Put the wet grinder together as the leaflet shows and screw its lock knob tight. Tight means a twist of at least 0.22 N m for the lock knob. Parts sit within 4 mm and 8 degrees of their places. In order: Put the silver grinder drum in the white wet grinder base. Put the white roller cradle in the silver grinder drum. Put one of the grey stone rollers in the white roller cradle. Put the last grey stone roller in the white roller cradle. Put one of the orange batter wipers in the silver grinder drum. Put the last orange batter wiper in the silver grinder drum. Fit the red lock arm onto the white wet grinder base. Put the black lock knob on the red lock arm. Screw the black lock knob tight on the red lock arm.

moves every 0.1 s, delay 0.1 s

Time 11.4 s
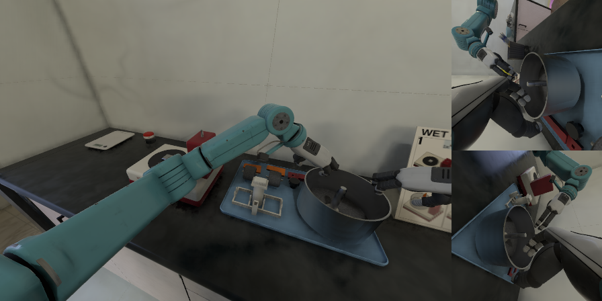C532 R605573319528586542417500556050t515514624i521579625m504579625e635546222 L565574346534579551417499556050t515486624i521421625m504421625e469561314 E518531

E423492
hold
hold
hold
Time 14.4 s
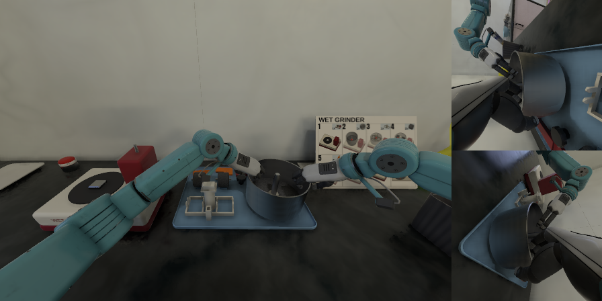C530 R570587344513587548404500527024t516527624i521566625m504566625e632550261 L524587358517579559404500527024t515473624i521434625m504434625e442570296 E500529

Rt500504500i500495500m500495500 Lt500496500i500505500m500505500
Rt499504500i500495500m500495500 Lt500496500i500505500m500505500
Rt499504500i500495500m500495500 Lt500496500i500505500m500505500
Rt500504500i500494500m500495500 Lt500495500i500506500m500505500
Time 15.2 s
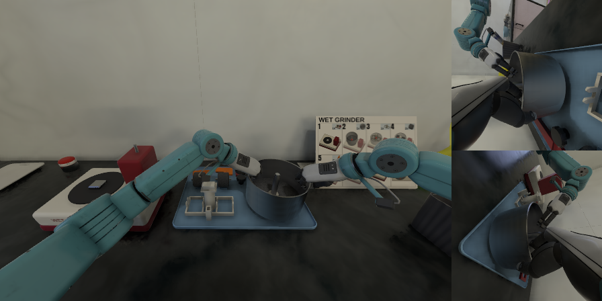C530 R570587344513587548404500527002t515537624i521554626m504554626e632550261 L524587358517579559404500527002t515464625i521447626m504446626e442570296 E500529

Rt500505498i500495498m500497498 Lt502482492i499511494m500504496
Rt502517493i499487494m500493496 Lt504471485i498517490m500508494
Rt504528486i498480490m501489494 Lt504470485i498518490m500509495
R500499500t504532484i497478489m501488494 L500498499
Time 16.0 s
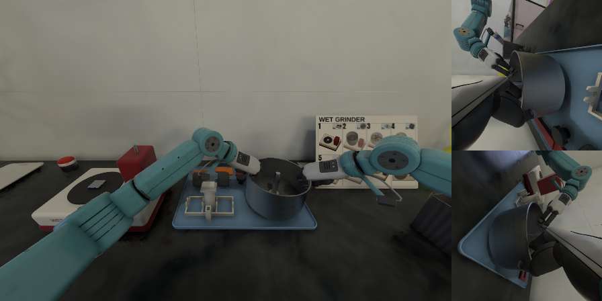C530 R570585344513587547404500527000t515540624i521551626m505552625e631549261 L524585358517579559404500527000t516460623i521449624m503448624e441569296 E500529

R487456502501497500500 L484457496500497500500
R484456504500497500500 L481456496501497500500t502473486i498520489
R482457504500497500500 L481457496501496500500
R481457503500497500500e486481518 L480457496500496500500e488476502
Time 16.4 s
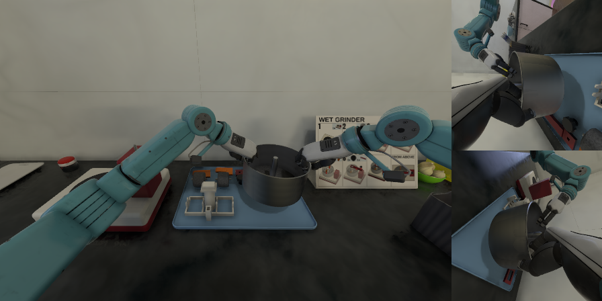C530 R565568346511587548403499523000t515540624i521550626m505552626e628545267 L518569357515579559403500524000t516460623i521448625m504447624e438561298 E500529

R482457502501497500500e485480516 L481457496500497500500e490474501
R483458501501497499500e484481515 L482456495500497500500e492474500
R484458501500497500500e484481514 L482456495500496500500e494474500
R485458500500497500500e483480514 L481456495500496500500e494474500
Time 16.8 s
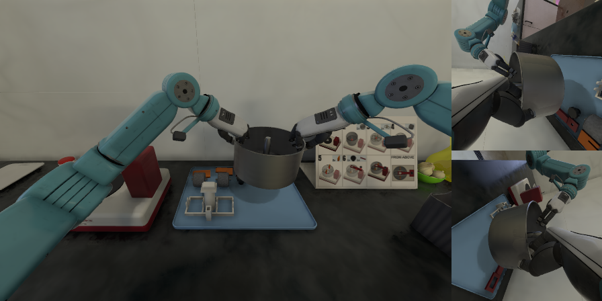C530 R558552347509587549402500519000t515540624i521550625m505552626e622537274 L510552356512579560402500519000t516460623i521449625m504448624e434551299 E500529

R483456500500496500500e480478514 L480457495500496500500e494474499
R482455501500497499500e477476514 L479458496500496500500e495474497
R483456501501497499500e477476512 L480459497500497500500e497473496
R484460500501497500500e478476508 L482460497500497501500
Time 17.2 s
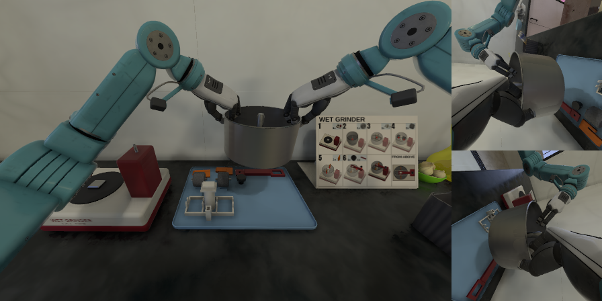C530 R550534348506587549401500513000t515540624i521551626m505552626e613528280 L502534354509579561401501514000t516459623i521448625m504447624e432540298 E500529

R487467499 L486467497500497501500
R491474499500499500500 L490475498
R494482499 L493483498
R496488500501499500500 L495489498500499500500
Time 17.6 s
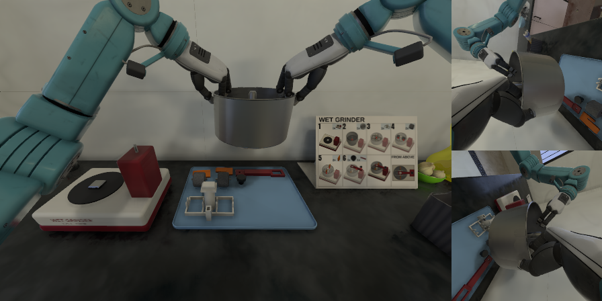C530 R544520348504587549400499510000t515540624i521551626m505552626e604520283 L496521353506579561401500510000t516459623i521448625m504447624e432531297 E500529

L497493498
hold
hold
hold
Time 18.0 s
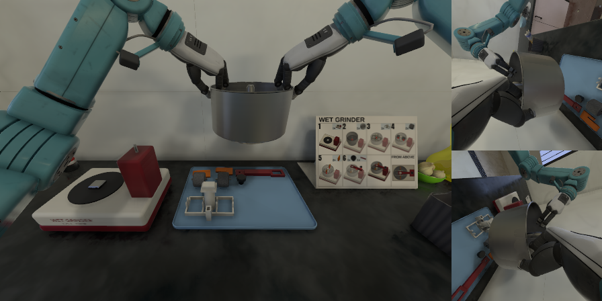C530 R543518349504587550400499509000t515540624i521551626m505552626e602518284 L495518353506579561400500510000t516459623i521448625m504447624e432529296 E500529

B500502501
B501510505
B502521510
B503532515
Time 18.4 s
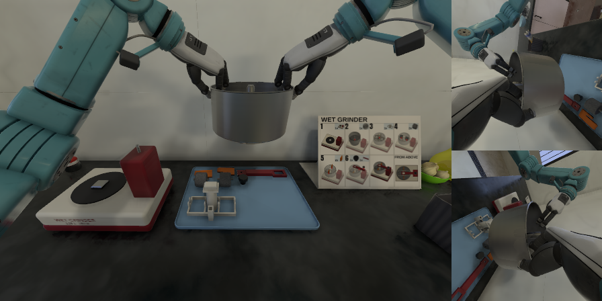C530 R543518349503587550400499509000t515540624i521550626m505552626e603518283 L495518353506579561400500510000t516459623i521448625m504447624e433529296 E500529

R496497498 Lt501474487 B504542519
B505550523
B506556526
B506561529
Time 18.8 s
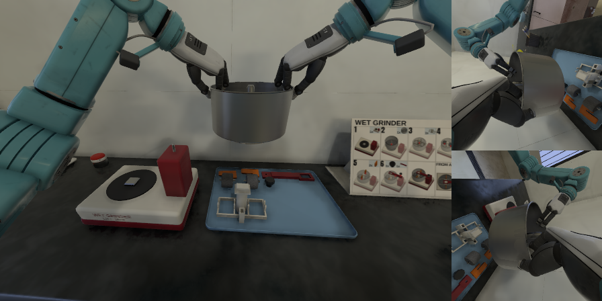C530 R543518349504587550400499509000t515540624i521551626m505552626e606518282 L495518353506579561400500510000t516459623i521448625m504447624e436529296 E500529

B506564530
B506566531
B506565530
Rt505530484m500488493 B505562529
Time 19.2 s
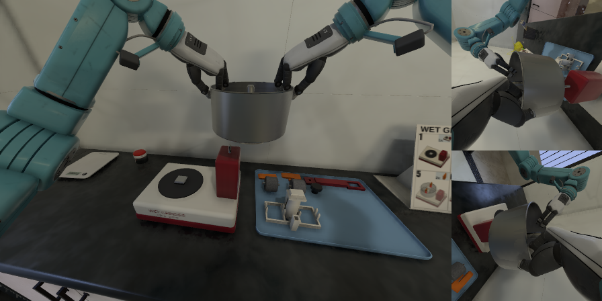C530 R543518349504587550400499509000t515540624i521551626m505552626e607518282 L495518353506579561400500510000t516459623i521448625m504447624e437529296 E500529

B505557527
B505551524
Rm498487492 B504543520
B503534516
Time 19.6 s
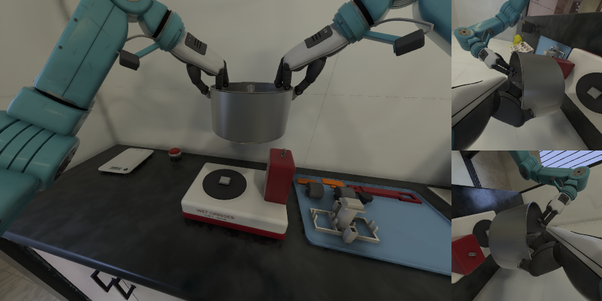C530 R543518349504587550400500509000t516540624i521551626m508552626e606518283 L495518353506579561400501510000t516460623i521448625m504447624e436529296 E500529

B502523512
Rm501488493 B502513506
hold
hold
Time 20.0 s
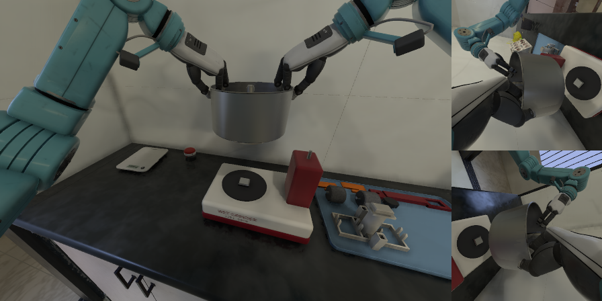C530 R543518348504587550400500509000t516540624i521551626m506552625e603518284 L495518353506579561400501510000t516460623i521448625m504447624e433529296 E500529

Rm497487493
hold
hold
Rm496486492
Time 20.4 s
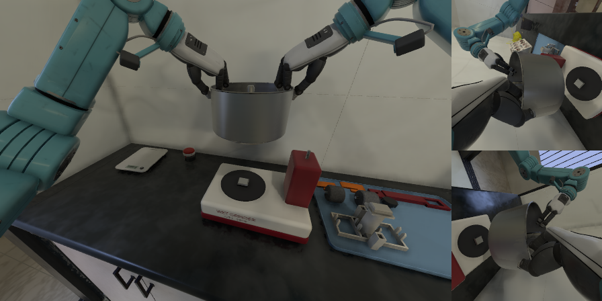C530 R543518349504587550400499509000t517540624i521551626m509552625e603518284 L495518353506579561400500510000t516460623i521448625m504447624e432529296 E500529

hold
Lt500474487
Rm498487492
hold
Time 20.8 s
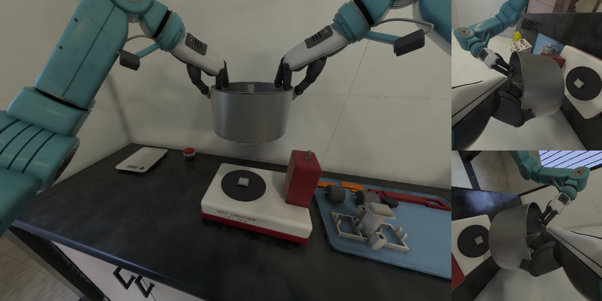C530 R543518349504587550400499509000t516540624i521551626m506552625e603518284 L495518353506579561400500510000t516459623i521448625m504447624e432529296 E500529

R500498498 L500498498
R500504496500503500500m496486491 L499504501500503500500
R499512493500506500500 L499511504500506500500
R497521490500510500500 L498520507500510500500
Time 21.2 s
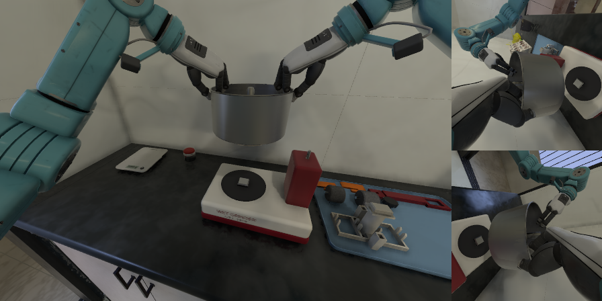C530 R543520348505587550401499511000t516540624i521550626m507552625e603519283 L495520354508579560401500513000t516459623i521448625m504447624e432530296 E500529

R495528487500513500500i497479489m498488493 L498528508500513500500
R494534485500515500500 L499534510500515500500
R493537485500516500500m500489494 L501538513500516500500
R493538486500517500500t505531484i497480490m504492496e510508495 L503540514501517500500
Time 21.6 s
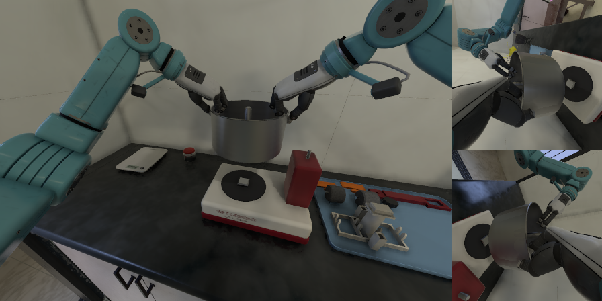C530 R541533343514587548405499530000t516540624i522550625m501551625e610524281 L495534358520579558405501531000t516459623i521448625m504447624e432538298 E500529

R492538487500518500500e504503498 L504540515501517500500
R492534488500516500500e500502501 L505536513500515500500
R493529489500514500500i497479489m501488494 L506530509500513500500
R495523491500511500500 L505523506500510500500
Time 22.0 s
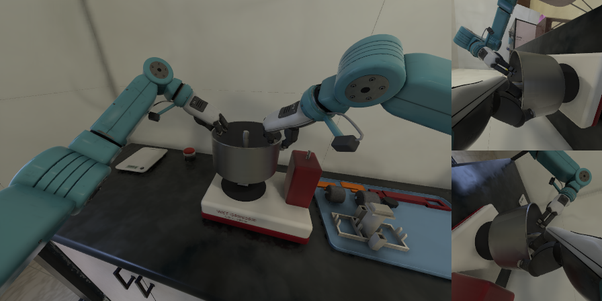C530 R539550338526587543414500552000t517540624i522551626m505552625e612526280 L498551365533579551415501553000t516460623i521449625m504447624e437545299 E500529

R496517494500508500500 L503515505501508500500
R497510496500505500500m499488493 L501507502501505501500
R497505496500503500500 L501503500500503501500
R498500497500502500500t503531484m497487492
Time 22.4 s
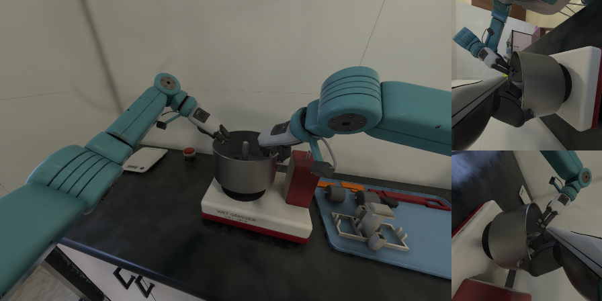C530 R537557336530587540420499561000t517540624i522550625m509551625e611528282 L499558367538579548421501562000t516460623i521449625m504447624e443544299 E500529

R499498498 L500498499
hold
hold
hold
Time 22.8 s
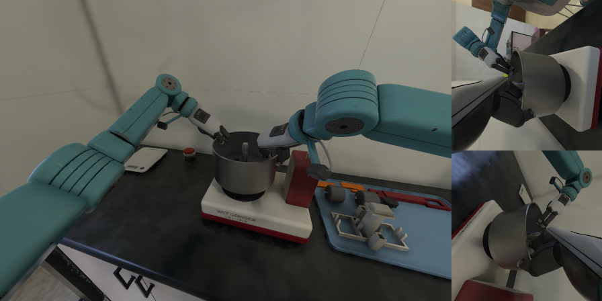C530 R537558336530587539421500561000t517540624i522550625m508551625e610528282 L500559367538579547422501562000t516460623i521449625m504447624e444543299 E500529

hold
R500497497 L500496498
hold
R500496498
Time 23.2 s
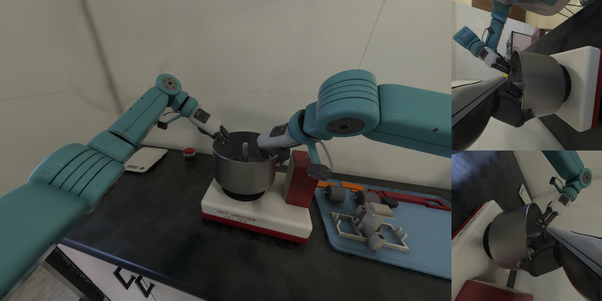C530 R537558336530587540421500561000t517540624i522550625m508551625e610528282 L500558367538579547422501562000t516460623i521449625m504447624e444543299 E500529

hold
hold
R500502498 L500502497
R500506498 L500507496
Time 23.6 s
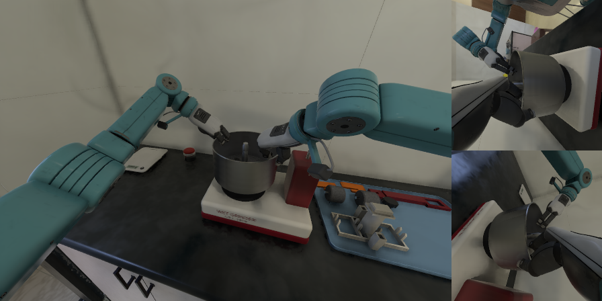C530 R537558336530587540421499561000t517540624i522550625m508551625e610528282 L500558367538579547422501562000t516460623i521449625m504447624e444543299 E500529

R500508499 L500509497
R500506500i497481490m497487492 L500506498
R500503500 L500503498
R499500499 L500500497
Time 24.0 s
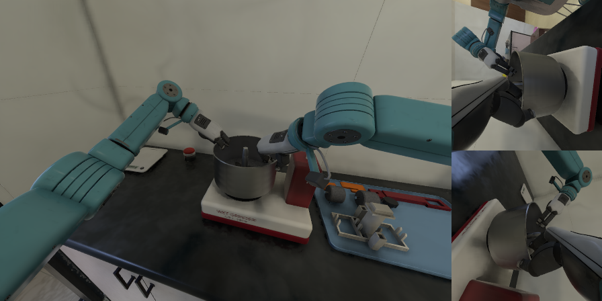C530 R537562336530587539421500561000t517539624i522550625m506551625e611530282 L500563366538579547421501562000t516460623i521449625m504448624e442547299 E500529

R499499499m500490495 L500499497
hold
hold
Rm499489494 L501496498
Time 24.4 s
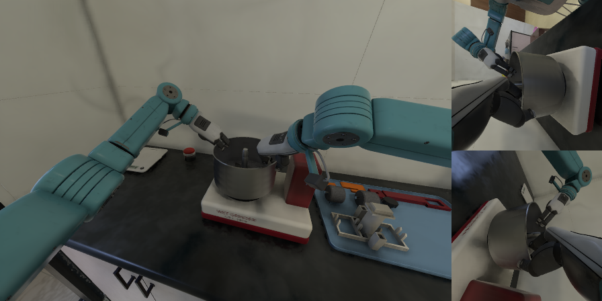C530 R538563336530587539421500561000t517539624i522550625m506552625e611531282 L500564366538579547421501562000t516460623i521449624m504448624e441549299 E500529

hold
Rt503529486i497483492 Lt499476489i498518491m500508496
Rt502522491i498488495m500493497 Lt498483493i498514494m500505498
Rt502517493i498491496m500495497 Lt497488495i499511495m500504498
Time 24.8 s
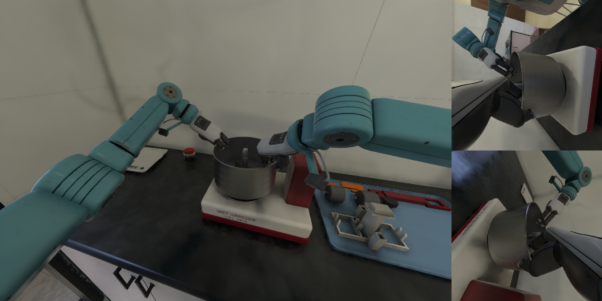C530 R537563336530587539421500561000t516539624i522550625m504552625e611531282 L500563366538579547421501562000t515460623i521449625m504448624e442549299 E500529

R501498501500496500500t501514495i498493497m500496498 L499498496501497500500t497491497i500508497m501503499
R503499502500493500500t501512496i499494498m500497499 L497499493501493500500t497492497i501507497
R503500502500494500500t500510497m500498499 L496499492500493500500t498493498i500505498m500501500
R502499502500495500500t500509497i499495498 L497499494500495500500t499493498i500503498m500499500
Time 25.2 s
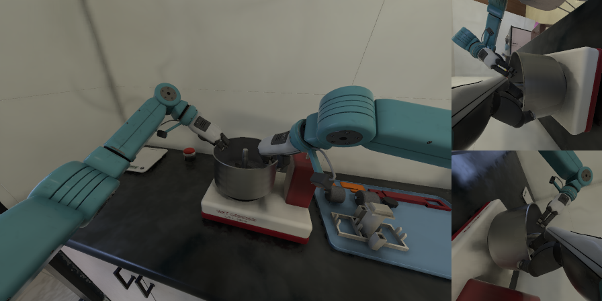C530 R538563337528587541417500556000t517539624i522551626m504552626e612532282 L499563365535579550418500557000t514463624i521450624m505449624e438552299 E500529

R503499504500493500500t500508497 L497499494500493500500t500494498i500503499
R505499507500490500500t500507497i499496498m500498499 L496500492500490500500t500494498i500502499
R506499508500488500500t499507498 L496499490500488500500t500495498e480512495
R507500509500487500500 L496499488499487500500e480510495
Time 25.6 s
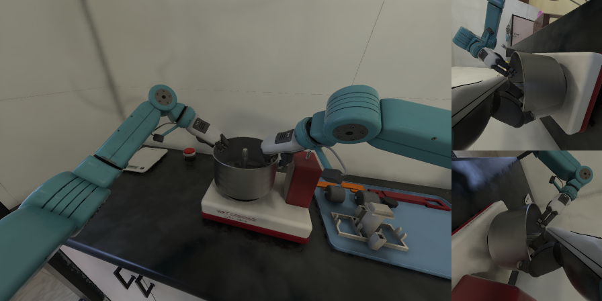C530 R539563340522587544411500546000t516538624i521551625m504552625e615534280 L497563362529579555411500546000t513463624i521449625m505448624e433557298 E500529

R507500510500486500500t499507498i500497499m500499499e507505495 L496499487499487500500e482510495
R505500511500486500500e504504497 L496500488500486500500t501495499e484510494
R505500511500486500500t499506498e502505499 L497500489500486500500t501496499e486508494
R505500510500486500500e501506500 L498501488500486500500e488506495
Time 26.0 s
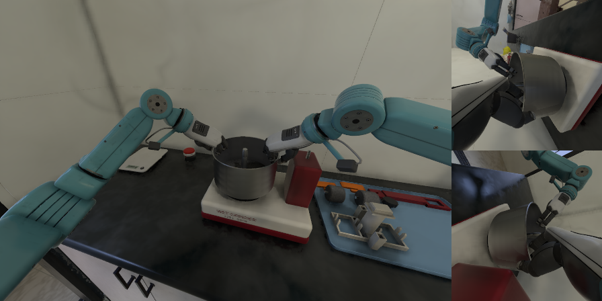C530 R541563344513587548404499527000t516538624i521551626m504553625e617536279 L495563357517579559404500527000t513463624i521449625m505448624e425561296 E500529

R505501511500486500500e499506502 L499501488500486500500t501496499e490505496
R504501511500486500500e497506504 L500501488500486500500e493503497
R503501512500486500500e495506506 L500501488499486500500e495502498
R502501513500486500500e492506508 L501501488499486500500t502496499e497501499
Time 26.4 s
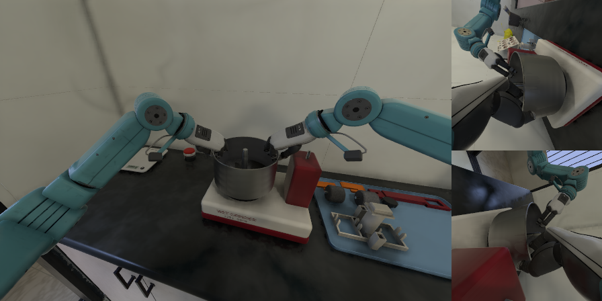C530 R543563349502587550400499506000t516539624i521552626m504553625e617538280 L495563352504579562400500506000t513463624i521448625m505447624e421563294 E500529

R501500513500486499500e490505510 L501501488500487500500
R501500512501487499500e489504510 L501501489500488500500
R500500509501490500500e491503507 L501500492499490500500
R501500506500494500500e494501504 L501499494500493500500
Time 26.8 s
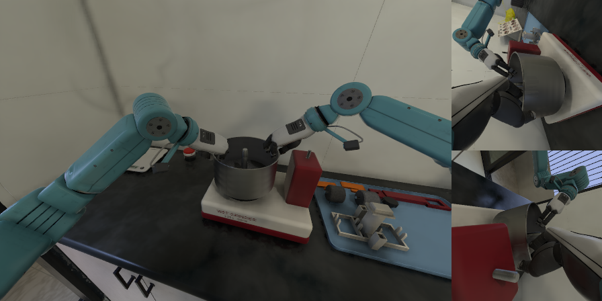C530 R543563354492587550401499486000t515539624i521552626m504553625e613541283 L495563347493579561401501487000t514462624i521448625m505447624e420564294 E500529

Re498501502 L501500496
Lt501497499
hold
hold
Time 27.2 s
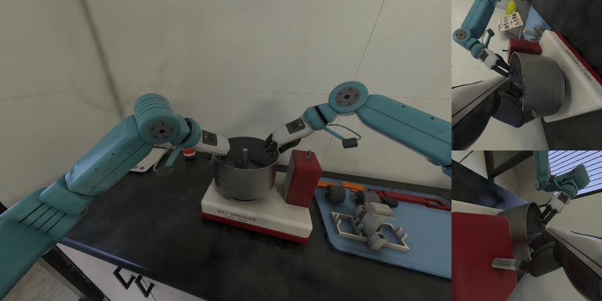C530 R543563355491587549402499483000t515539624i521552626m504553625e611541285 L495563346490579561401501483000t515462624i521448625m505447624e421563294 E500529

R500499504500496500500 L501499498499496501500
R500499507500493500500 L501499495499493501500
R500499506500493500500 L502499495500494500500
R499499504500495500500 L502499496501495500500
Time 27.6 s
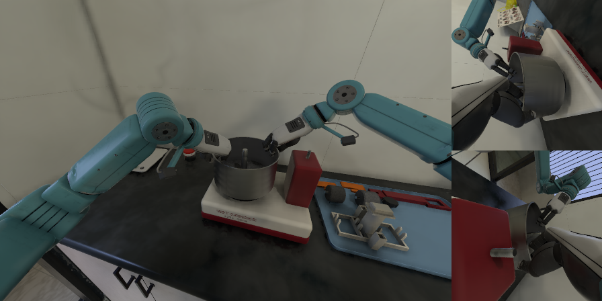C530 R542563357487587548403499476000t515539624i522552626m504554626e609541286 L495563345486579559403500477000t515462624i522447625m505447624e422562295 E500529

R498499505501493500500 L502498495501493500500
R498499508501490500500 L503498492500490500500m500502499
R498499510500488500500 L505499490500487500500
R497499511500487500500 L506499490500486500500
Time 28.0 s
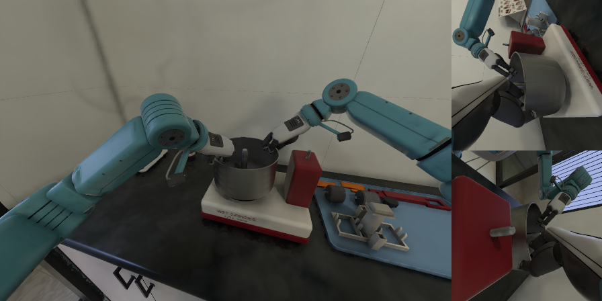C530 R541563359481587547407499464000t515539624i522552626m504554626e605542289 L496563342479579557406500465000t516462624i522448625m505447624e424562295 E500529

R496498511500486500500 L507499490500486500500
R496497510500487499500 L507499490500487500500
R496498507501490499500 L506499492500490500500
R497500504501494500500 L504499495500494500500
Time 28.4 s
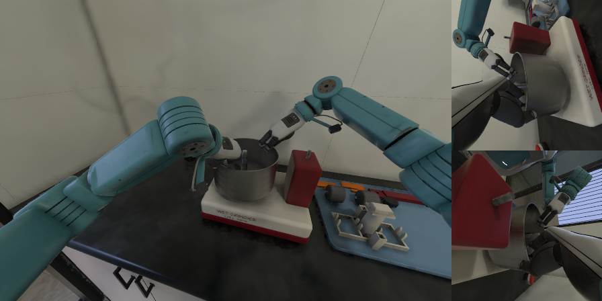C530 R539562364473587542415499447000t515539624i521552626m504553625e592540295 L498563338468579552415500448000t516462624i521448625m505447624e431560297 E500529

R498500502 L501500498500497500500
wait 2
R499502501t499504499 L500501500t500498500i499502500
R499501501t500501500i500499500m500499500 Lt500499500i500501500m500501500
R500499501t500499500i500501500m500501500 L500499500t500501500i500499500m500499500
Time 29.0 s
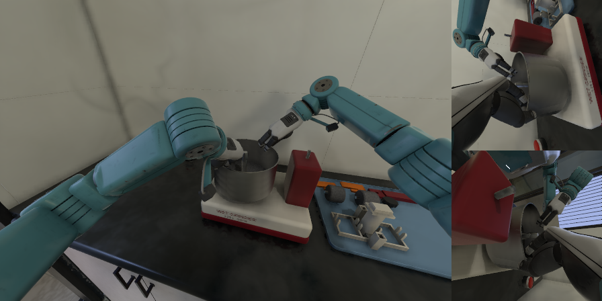C530 R539563364471586541417499444000t515539624i521552626m504553625e588539297 L499563337466579551417500444000t516462624i521448625m505447624e433559298 E500529

R500497501t500499500i500502500m500502500 L500496500i500499500m500498500
R500489500t500498500i500502500m500502500 L500491500t500502500i500498500m500497500
R501479498t500497500i500503500m500503500 L501484500t500503500i500497500m500497500e499482502
R505471495498505500500t500494500i500507500m500506500 L501472499t500506500i500492500m500493500e498467502
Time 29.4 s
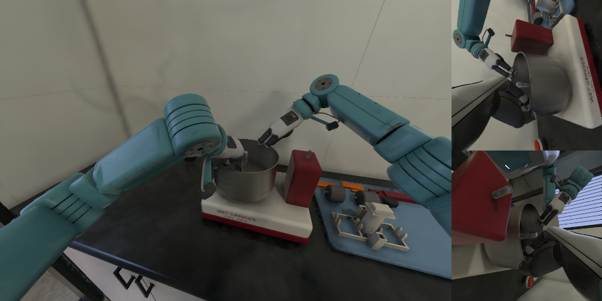C530 R539561365471586541417499444002t515537624i522554626m504555625e587538297 L499561337466579551417500444003t515464624i521446625m505445624e434558298 E500529

R512469491497512499500t500491500i500512500m500510500 L501461499t500507500i500490500m500491501e499456501
R521478486496519499500t500494500i500510500e539492483 L502459499e500457499
R527489482495524500500e549499476 L502463499i500495500e500461497
R529496481494526501500e547502474 L501469500m500498500e500470496
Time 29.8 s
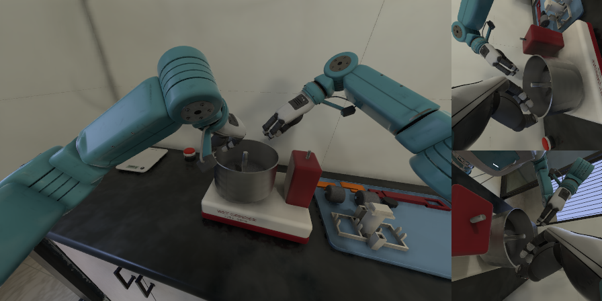C530 R544549361479588542409499458020t515529624i522564626m504564625e595533293 L500547337466579551417500444018t515470624i521437625m505437625e433542299 E500529

R528496481494526500500e540500473 L499475500e499476496
R528497482493526500500e534498474 L498484500e498482496
R528497484493526501500 L499491501e497488497
R528499485494526501500 Le498493498
